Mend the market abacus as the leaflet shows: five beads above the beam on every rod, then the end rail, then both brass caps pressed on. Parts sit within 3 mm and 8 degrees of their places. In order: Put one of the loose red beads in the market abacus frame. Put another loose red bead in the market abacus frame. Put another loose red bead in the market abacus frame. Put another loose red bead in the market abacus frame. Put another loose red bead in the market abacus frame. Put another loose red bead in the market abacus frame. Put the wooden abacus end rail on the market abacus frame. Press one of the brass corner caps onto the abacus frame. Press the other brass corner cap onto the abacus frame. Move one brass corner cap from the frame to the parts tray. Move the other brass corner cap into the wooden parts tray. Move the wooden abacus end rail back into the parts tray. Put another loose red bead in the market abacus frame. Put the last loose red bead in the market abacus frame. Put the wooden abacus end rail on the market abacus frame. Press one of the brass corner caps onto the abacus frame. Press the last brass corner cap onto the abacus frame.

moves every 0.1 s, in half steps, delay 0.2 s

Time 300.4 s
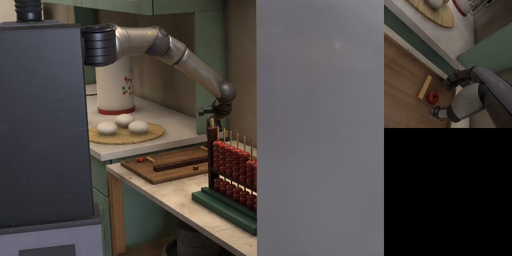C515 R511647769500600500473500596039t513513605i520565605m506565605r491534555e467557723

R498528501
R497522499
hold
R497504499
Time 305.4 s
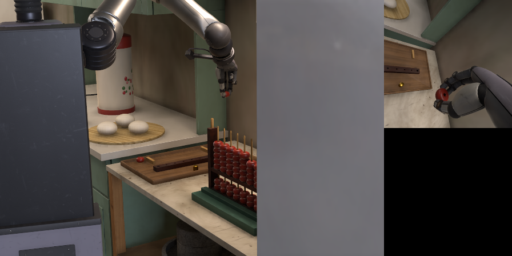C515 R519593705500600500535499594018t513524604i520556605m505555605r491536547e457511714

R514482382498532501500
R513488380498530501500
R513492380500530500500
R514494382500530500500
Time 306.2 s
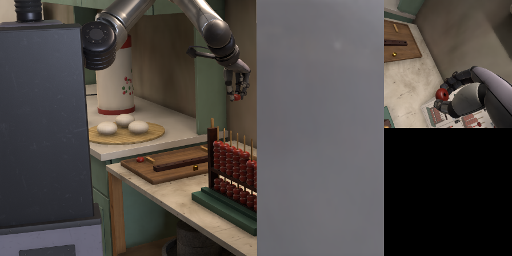C515 R524589668500600501564500577018t513524604i520555605m505555605r491536547e473512704

R519502381498530501500
R519502381497532499500
R519504381499530498500e565556443
R517504382499530498500e569582447
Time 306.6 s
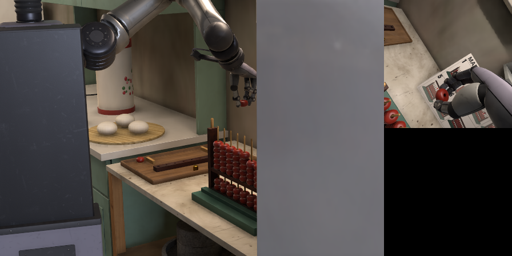C515 R527589650499600501575500566018t512524604i520554605m505555605r491536547e483516695

R518504380500528500500e570608445
R518502380497526499500e566624438
R517510391500520500500
R511526410e541606433
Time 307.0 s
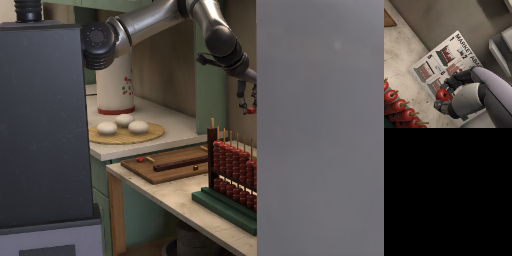C515 R531590631500600501585500553018t512524604i520554605m505555605r491536547e494527687

R505540436499506498500
R501550463
R499546485e507530483
R498538496
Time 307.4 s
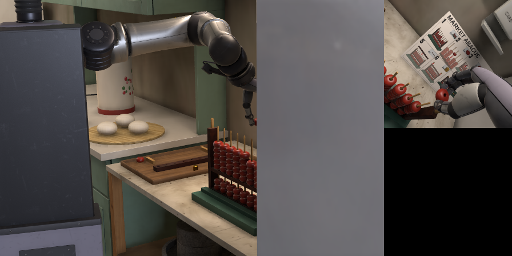C515 R533594617499600501588500547018t512524604i520554605m505555605r491536547e502544677

R498524501
hold
R498504501
hold
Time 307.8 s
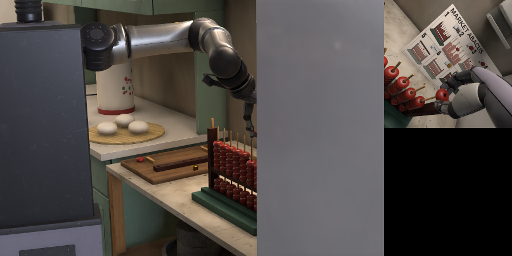C515 R533600616500600500589500546018t512524604i520554605m505555605r491536547e502548675

hold
Rt502511497
hold
hold
hold
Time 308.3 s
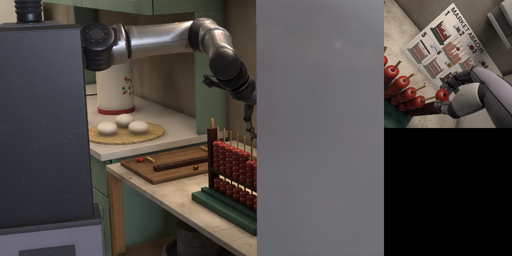C515 R533600616500600500589500546018t513524604i520554605m505555605r491536547e502548675

R497498504
R497498506
hold
R497498504
hold
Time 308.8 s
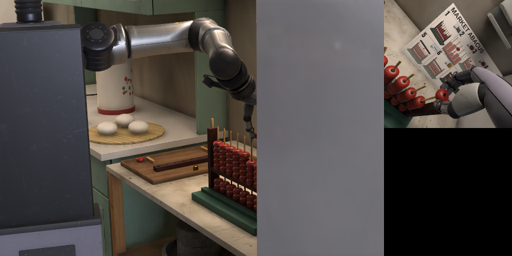C515 R533600616500600500589500546018t513524604i520554605m505554605r491536547e502548675

hold
R498500501
R498502501
R498508501
R498512501t500511497
R496514502
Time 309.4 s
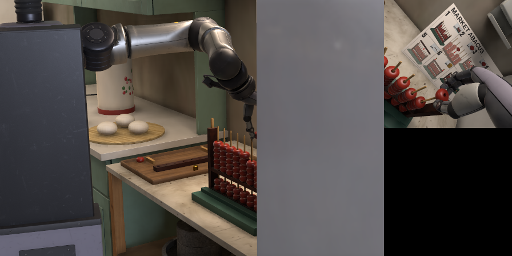C515 R533601616500600500589500546018t513524604i520554605m505554605r491536547e502548675

R497516504
R497516504
R498516501
R498516501
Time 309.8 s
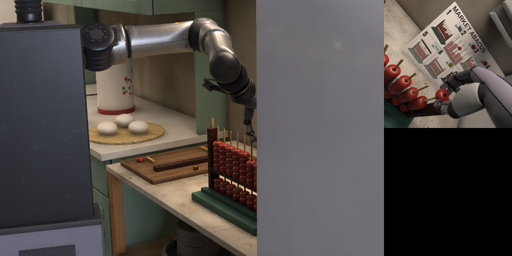C515 R533603616500600500589500546018t513524604i520554605m505554605r491536547e502548675

R498516501
R498512501
R498508501500500500500
R498504501
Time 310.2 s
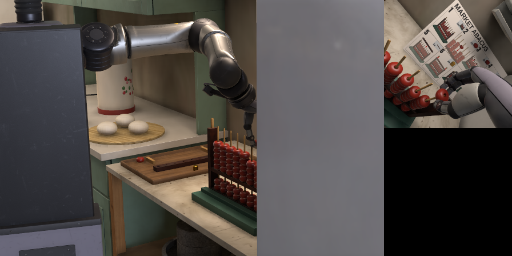C515 R533606616500600500589500546018t513524604i520554605m505554605r491536547e502549674

hold
hold
hold
Rt500508498i499496499m500496499
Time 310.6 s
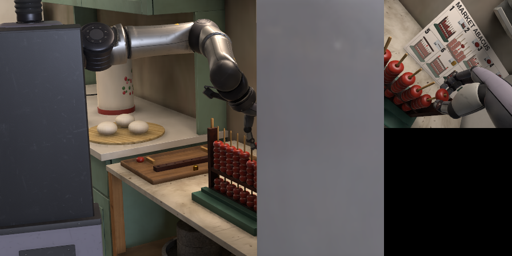C515 R534607616500600500589500546018t513524604i520554605m505554605r491536547e502549674

Rt500503500i500499500m500499500
Rt500499500i500501500m500501500
Rt500498500i500502500m500502500
Rt500497500i500503500m500503500
Rt500496500i500504500m500504500
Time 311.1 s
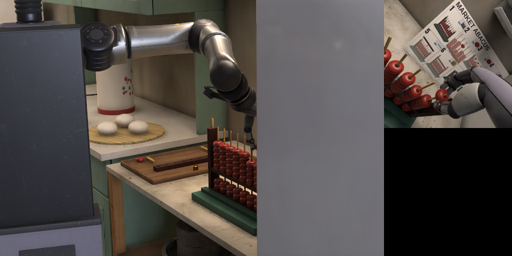C515 R534607616500600500589500546020t513522605i520555605m505555605r491536547e502549674

Rt500492500i500508500m500508500r500499504
Rm500507500r500498505
Ri500505500r500498506
Ri500503500r500499504
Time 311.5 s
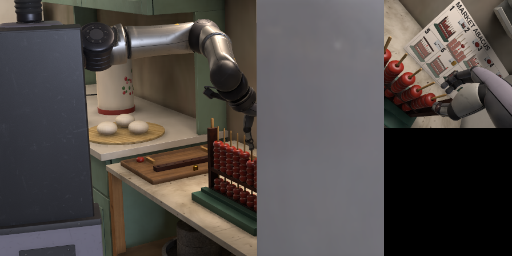C515 R534607616500600500589500546029t513518605i520560605m505560605r491536548e502549674

Rm500501500r500500503
hold
hold
hold
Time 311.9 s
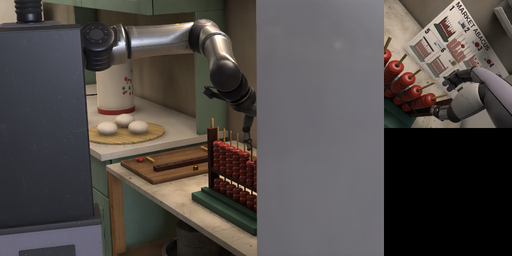C515 R534607616500600500589500546039t513513605i520566605m505565605r491534555e502549674

R496492502t500506500i500492500m500495500r500500501
R496484502i500490500
R496470502i500496500
R499456503t500505500i500496500m500495500
R497440504t500504500m500495500
R498430510t500502499i500499500m500499500
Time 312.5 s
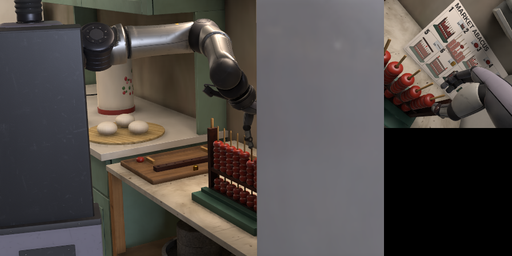C515 R533605616500600500589500546028t513518605i520558605m505561605r491534556e502549674

R497430533t500507498i499496499m500497499r500500498
R499438562500498500500t500502500i499500500m500499500r501500500
R498454594500494500500t500505499i499498500m500497499r500500499
R498470612500490500500t501507499i500497500m500496499r500500498
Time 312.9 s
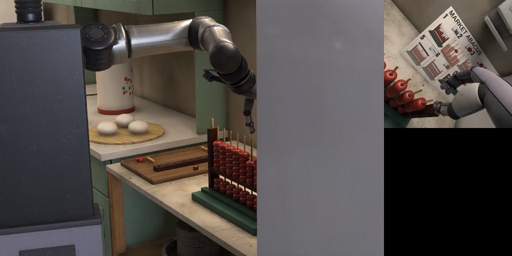C515 R534596617500600500589500546021t513522604i520556605m505557605r491534555e502547677

R496482620500488500500t500498500i501502500m500501500r500500501
R495490623500486500500i501501500m500501501
R491494625500484500500
R488496626501484502500t500497501
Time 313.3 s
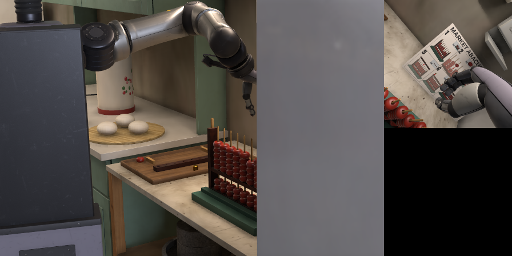C515 R534590633500600500587500550013t513528603i520554605m505554604r491534554e496537689

R483498627501484502500
R480500624500486500500
R473504621500486500500
R468508619500486500500
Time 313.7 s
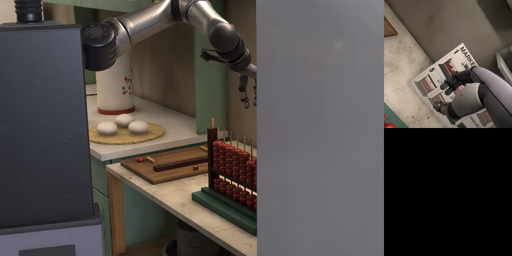C515 R532590652500600500582500557020t513522604i520555605m505556605r492534556e486530703

R461512618500484500500
R455514617500486500500
R453516616500490500500
R452516614
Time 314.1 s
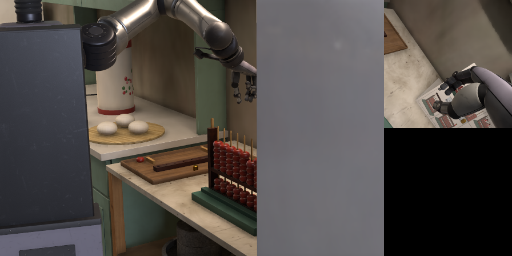C515 R528591671500600500578500563020t513522604i520555605m505556605r492534556e473526713

R449516613
R445518610
R441522606
R436528602
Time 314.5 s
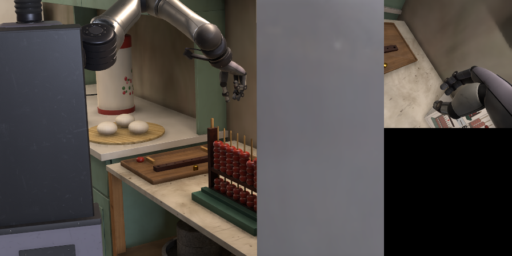C515 R521594689500600500575500566020t513522604i520555605m505556605r492534556e457525722

R430534594
R423538589
R419542582
R414544577
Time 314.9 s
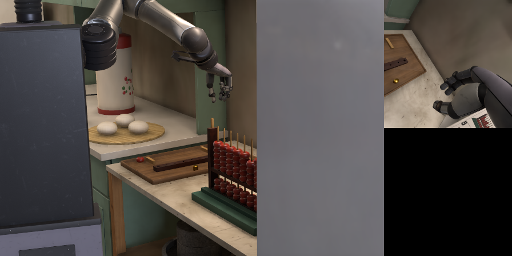C515 R512598706500600500575500566020t513522604i520555605m505556605r492534556e439525726

R412546569
R408548565
R402550559
R401554557e413504473
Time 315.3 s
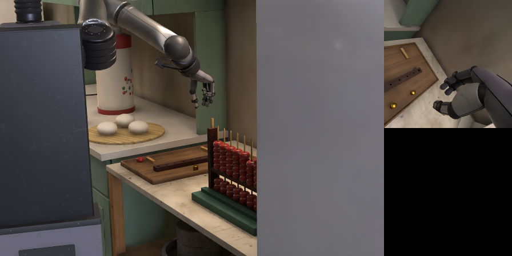C515 R499605718500600500575500566020t513522604i520555605m505556605r492534556e422527726

R401554553e434482469
R403554552e456466469
R402552554e465464469
R400550555e471470470
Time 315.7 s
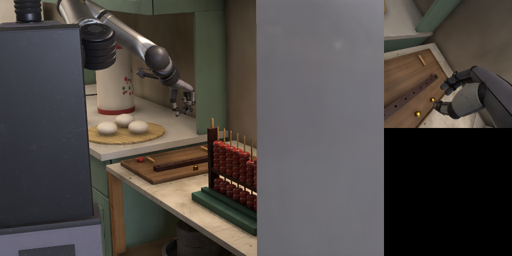C515 R484613728500600500575500566020t513522604i520555605m505556605r492534556e408529723

R398554556e472484477
R401560553e474500485
R410570548501498502500e476524497
R421578539e478542505
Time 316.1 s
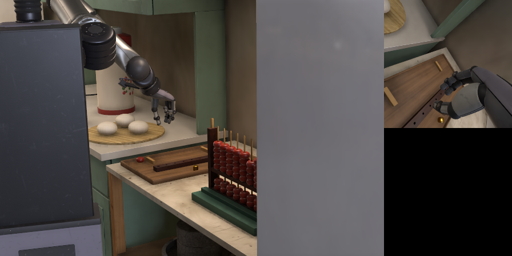C515 R469622736501600500575500566020t513522604i520555605m505556605r492534556e402524718

R437580527e484552513
R452578516e493552517
R465568507e500548518
R477558503e507540517
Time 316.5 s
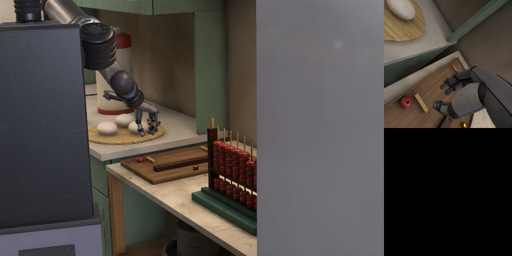C515 R456633743500600500575500567020t513522604i520555605m505556605r492534556e398529718

R483544502
R489532501e507522510
hold
R496508500
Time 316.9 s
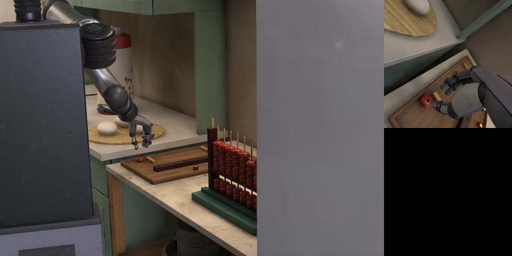C515 R452643744500600500575500567020t513522604i520555605m505556605r492534556e399536720

hold
hold
hold
hold
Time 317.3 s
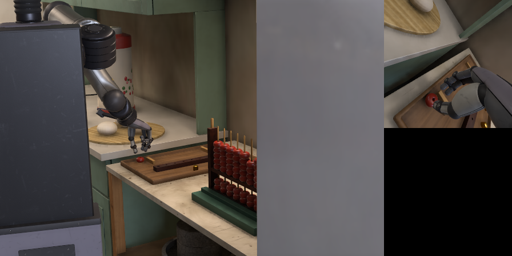C515 R451646745500600500574500567020t513522604i520555605m505556605r492534556e399537721

hold
R501498497
R502498495
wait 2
R499500498
hold
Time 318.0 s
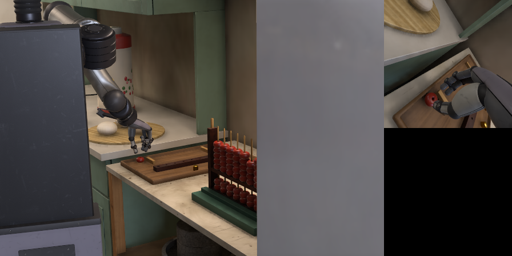C515 R451646744500600500574500567020t513522604i520555605m505556605r492534556e399537721

hold
R499500498
R497504499e506500503
R497508499
R496510500e511504508
R497514499
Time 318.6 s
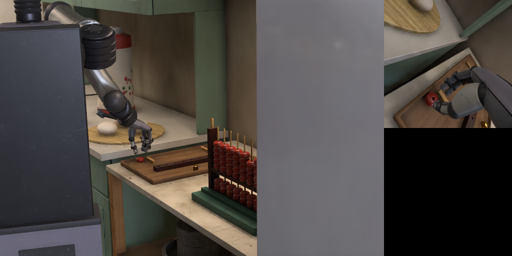C515 R451646744500600500575500567020t513522604i520555605m505556605r492534556e399538721

R497516499e512510510
R497518499
R497518499e514510509
R497514499
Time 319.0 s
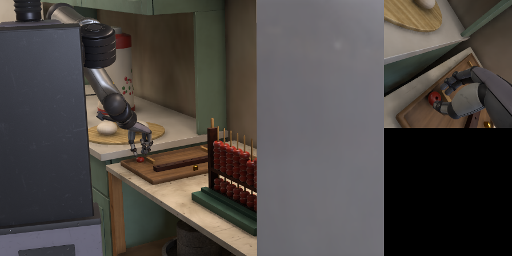C515 R451649744500600500574500567020t513522604i520555605m505556605r492534556e401539723

R497510499e515502508
hold
hold
hold
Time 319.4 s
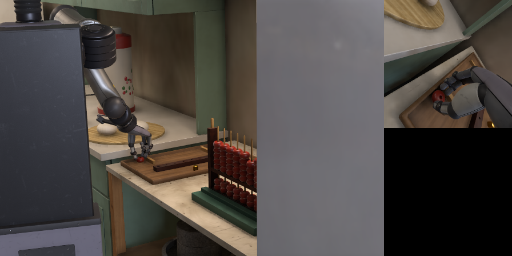C515 R451651744500600500574500567020t513522604i520555605m505556605r492534556e403540724

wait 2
Rm501501500
R498498496e509496504
R497498495
R496498493e514492506
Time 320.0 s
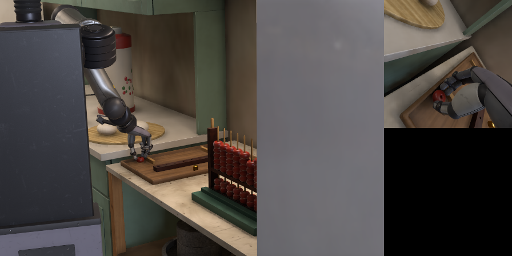C515 R451651744500600500574500567020t513522605i520555605m505556605r492534556e404540724

R494500492
R493500490m499500500e514492504
R491498491
R493498490e513492502
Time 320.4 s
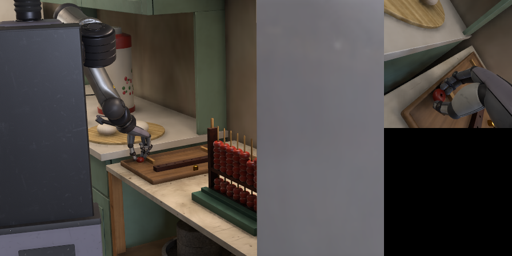C515 R450651743500600500574500567021t513522605i520555605m506556605r492534556e405539725

R493498490
R493500490
R493498490e504496500
R491498491e508494502
